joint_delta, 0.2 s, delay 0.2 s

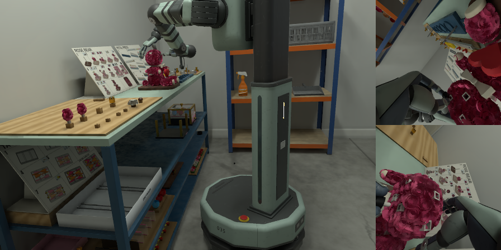R joints 99 -9 42 19 16 -55 -90, 691 14 967, 20 -4 -98, 22 98 0, 81, tips 12 -10 103, 18 89 104, 4 89 105, -11 90 102. L joints 100 1 43 99 -30 86 -161, 588 -27 977, 88 47 1, -47 88 -4, 3, tips 13 -27 104, 13 -49 106, 5 -38 55, -8 -36 49. Torso joints 708. Base. Camera -676 1108 1026, 67 -68 -28, -72 -69 -7

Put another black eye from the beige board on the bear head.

R501500501501501501499500t500501500i500501500m500500500r500500500 L520497472510489484517497t500495499i501505499m500500500r500500500 B500500500
